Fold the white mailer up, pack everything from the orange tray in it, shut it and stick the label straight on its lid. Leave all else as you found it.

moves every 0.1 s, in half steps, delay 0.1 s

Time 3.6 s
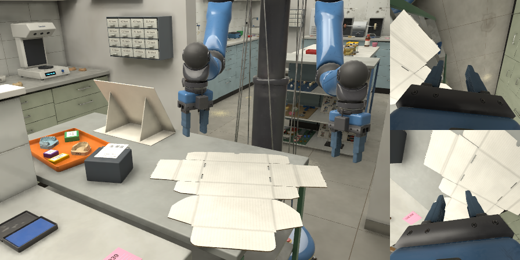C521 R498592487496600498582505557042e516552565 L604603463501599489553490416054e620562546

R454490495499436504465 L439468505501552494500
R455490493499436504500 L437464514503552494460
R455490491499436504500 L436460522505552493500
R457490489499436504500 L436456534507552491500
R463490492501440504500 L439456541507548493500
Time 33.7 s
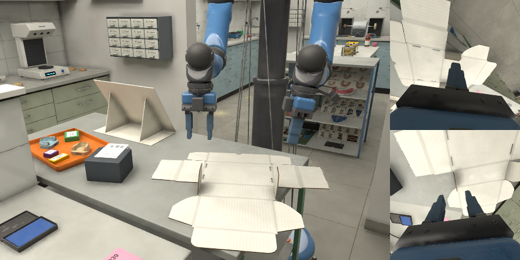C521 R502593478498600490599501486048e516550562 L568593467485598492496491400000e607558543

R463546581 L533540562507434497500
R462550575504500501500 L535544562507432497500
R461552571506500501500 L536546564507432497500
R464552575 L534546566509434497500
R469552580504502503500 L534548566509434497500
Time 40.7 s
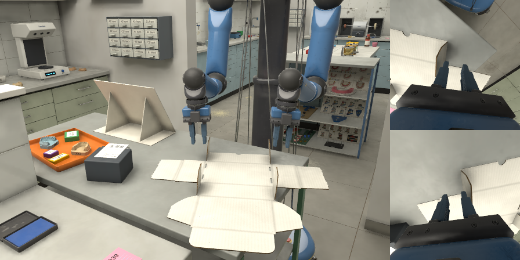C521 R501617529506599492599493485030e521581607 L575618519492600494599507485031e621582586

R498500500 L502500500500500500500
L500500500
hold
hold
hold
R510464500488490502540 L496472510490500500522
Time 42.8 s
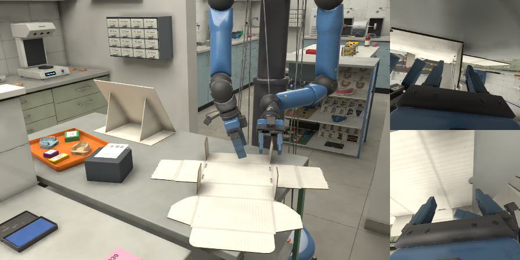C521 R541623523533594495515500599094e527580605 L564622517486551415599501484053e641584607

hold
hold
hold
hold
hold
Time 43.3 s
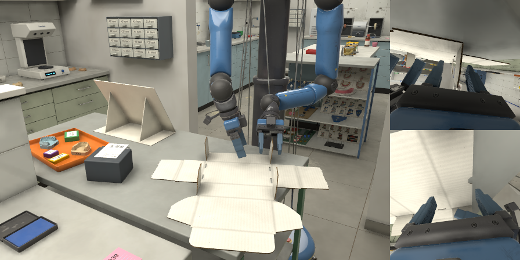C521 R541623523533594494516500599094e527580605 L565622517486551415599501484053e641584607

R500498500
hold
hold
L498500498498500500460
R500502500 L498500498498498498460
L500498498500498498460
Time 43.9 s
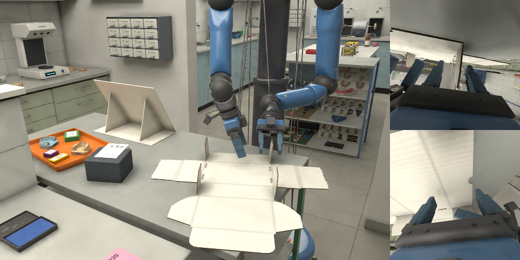C521 R541623523533594494516500599094e527580605 L564622517486550414599500484053e641584607

R500500500 L500498500500500500500
L500500500500500500460
L502500500502500500473
L501498496512500500500
L501496492523500497500
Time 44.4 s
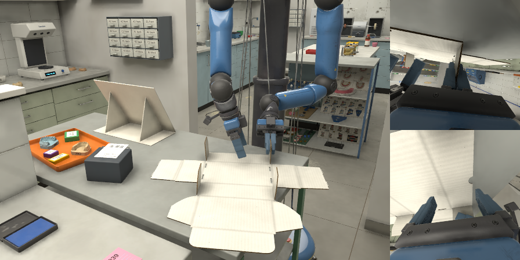C521 R541623523533594494516500599094e527580605 L565622516487552415599500485007e641584607

L500494488533500495500
L499494484542500492500
L497498481548500491500
L497500481554500490500
L497502479558500491500
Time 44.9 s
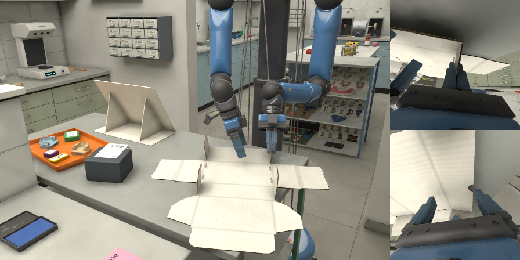C521 R541623523533594494516500599094e527580605 L564621512490579440599500484007e631585601

L495504479560498489500
R500500498 L497504479560498489500
R501500494 L497506479560500489500
R500500488 L497510481558500491500
R499500484 L497510481556498491500
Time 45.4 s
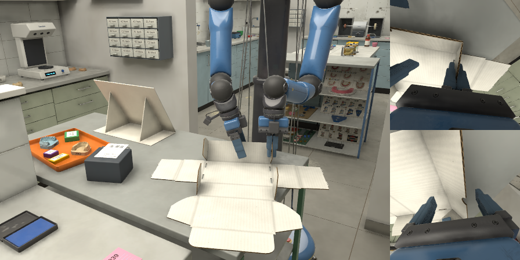C521 R541623522533594494516500599094e527580604 L563622507499600491599500484007e613579578

R497500483 L499512484552500492500
R497498483 L500510486544500493500
R498498490 L501506494525500496500
hold
hold
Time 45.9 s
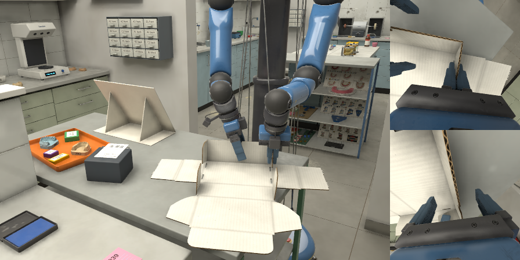C521 R540623518533594495516500599094e526579600 L563624503504596527599500484007e603566555

hold
hold
hold
L500502500
L500502500
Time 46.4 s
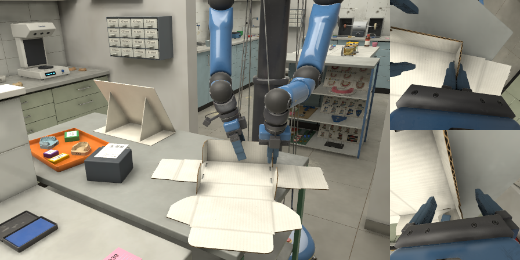C521 R540623518533594494516500599094e526579600 L563624503504596527599500484007e603566556

hold
hold
R501504494500500500460 L500502498508500499500
R502510490500502500460 L500504498517500497500
R500512490500502500460 L501504496512500498500
R497510491 L499504494
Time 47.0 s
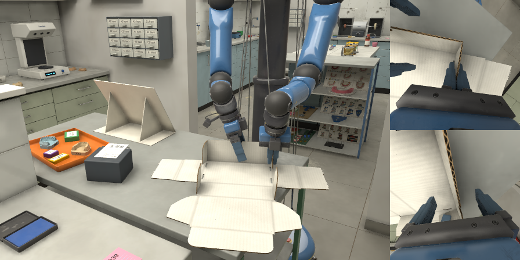C521 R541624517533594494516500599094e526578599 L563625503505595532599500484007e602563552

R499506496498500500460 L499504496
R500502500498500500460 L500504498
R500500500500500500460
R500498498500500500460
R500500498500500500460
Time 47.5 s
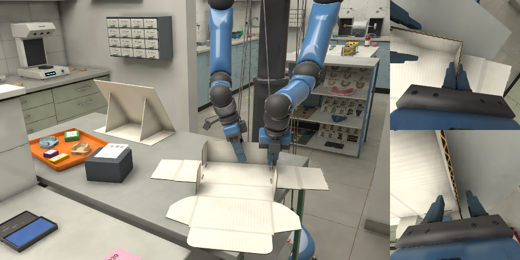C521 R540626516533594494517501599054e526578599 L563625502505594534599500484007e601561550

R500500500500500500460
R500500500500500500470
hold
hold
hold
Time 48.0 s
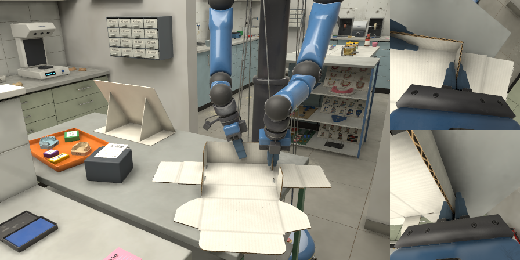C521 R540625516534594492515503599009e526579600 L563626502506593536599500484007e600560549

L500500500500500500500
hold
hold
hold
R498502500 L500498502496500501540
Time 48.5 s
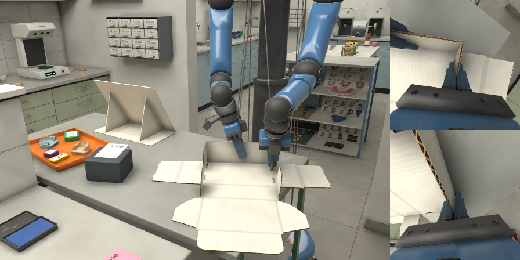C521 R540625516533594492515504599008e527579600 L563626502506592538599500484007e600559548

R496504497 L500498502496500501540
L500500502496500501540
R496504497 L500498500494502501540
L500484498481506505540
R500500500504502499500 L501470496469510507540
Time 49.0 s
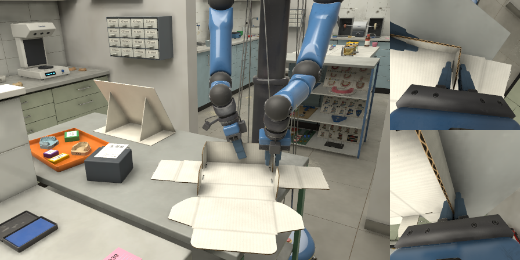C521 R540626515533594493516502599007e526578599 L563625502506594535599500484028e600560549

R500500502 L500464500469512507540
L500462500471512506540
R500502502 L501460496469516505530
R500506502 L497450481464534509500
R500510500 L491444466464552509500
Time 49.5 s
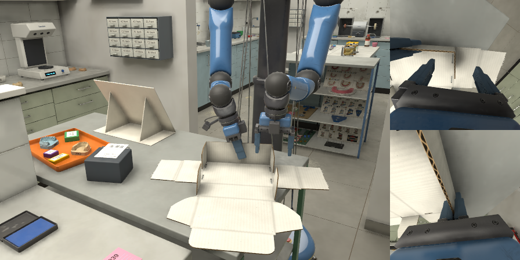C521 R540626515533594493516501599007e526578598 L563614501502600504595500469094e606571562

R500516500 L490458450477566503500
R500518502 L488476435491574495500
R500520502 L485486427497576491500
L485492429499576492500
L485496429499576492500
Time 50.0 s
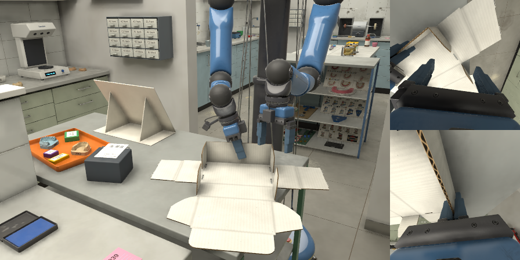C521 R540626515533594493516502599007e526578598 L560605486498599490556492417094e603568558

L487502429497578491500
L487512427497578491500
L490528432499570494500
L491562454499546496500
L491590478498522498500
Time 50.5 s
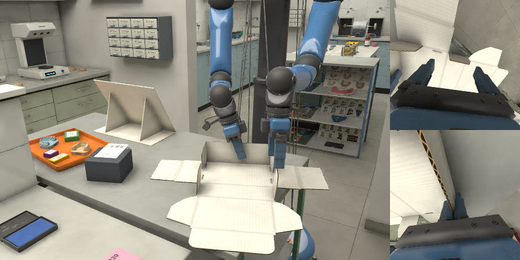C521 R540626515533594493516502599007e526578598 L557610468499599490490490401094e598554543

L493586493
L497562495
L498534498500500500500
L498512498
hold
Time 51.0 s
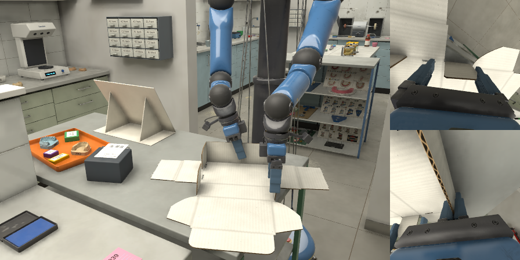C521 R540626515533594493516502599007e526578598 L556626466499599490484490402094e596548539

hold
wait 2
L499504496
L497504493
L497504493
hold
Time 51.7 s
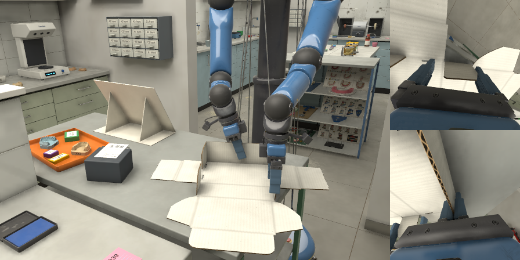C521 R540626515533594493516502599007e526578598 L556626466499599490484490402094e596548539

hold
hold
L502502502498500502500
L507502507494498501500
R500520502 L507502509484498501500
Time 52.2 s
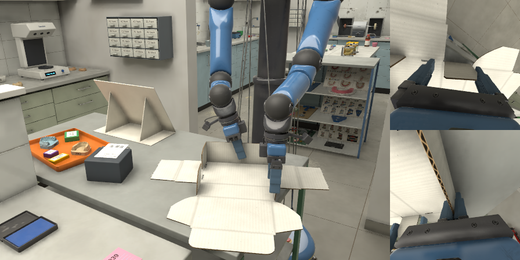C521 R540626515533594493516502599007e526578598 L556626467498599488484488402094e596549540

L504498513473500504500
R504520501 L505496517467500505500
R508520501 L511494520463500506500
R514520500 L516488525475500504500
R519520497 L521482532496500501500
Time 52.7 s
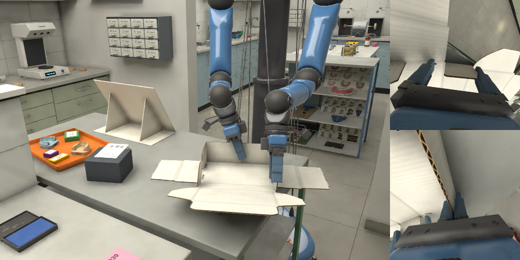C521 R540626515534594494515501599007e526578598 L558623470494591459486459410094e605569559

R523520496 L525476536521500495500
R523520494 L526474541546500491500
R524520492 L524476538556500493500
R524518492 L524482538552500492500
R524520492 L526492539537500494500
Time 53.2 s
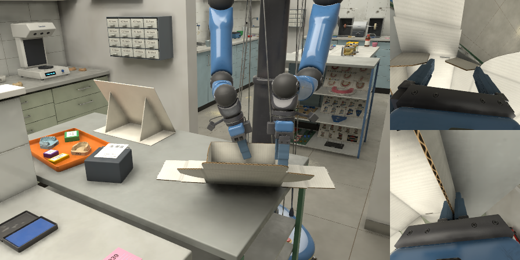C521 R545626515534594494515501599007e527578597 L564614479497599485485485402094e606568557

R524520492 L526502541523500496500
R521520493 L524512542515500496500
R519520493 L522520538
R515520494 L514522526506500499500
L504520511
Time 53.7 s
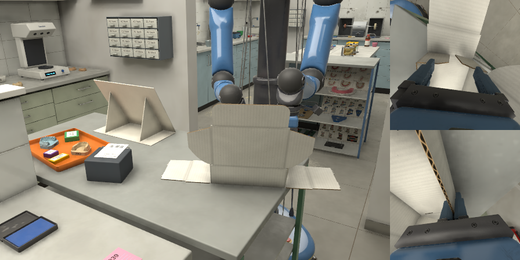C521 R549626514534594493516501599007e529577597 L570612490500600497484497401094e608569558

L500518502
hold
hold
hold
R507510497502500500540 L500520500506502501465
R507502497502500500540 L497526504
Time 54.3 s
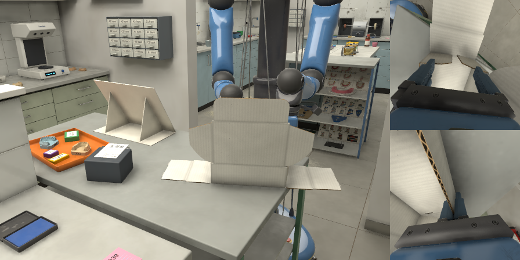C521 R549626514534594493516501599007e529577597 L570613491500600497485497401094e608571560

R505500495502500500540 L497530504
R501492494500500500540 L499536504506500499500
R490452496500500500540
R470414497502502500539 L499532494
R442416493504520503500
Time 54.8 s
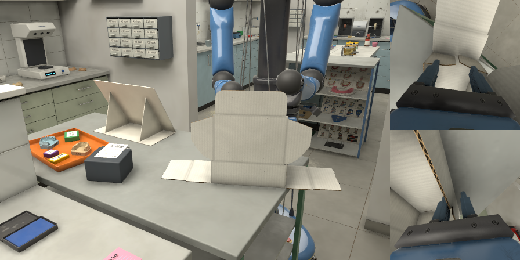C521 R549621515533594493517501599035e529577597 L569614492500600499484499401065e608570560

R416436491505540505500
R399462488507554507500
R391480487507564507500
R386492488509568507500
R382502488513568510500
